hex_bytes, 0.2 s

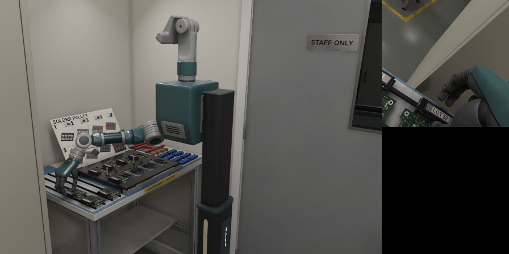R -516 633 1278, 0 100 0, -55 0 -83, 30, tips 15 25 125, 23 70 125, 7 69 125, -10 40 66, -22 39 59. Base. Camera 669, 1 26 97, 100 -2 0

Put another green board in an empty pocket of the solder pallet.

7FE7FC847800800800C5F8018158008007E88008007DF801800800800800800800800800800
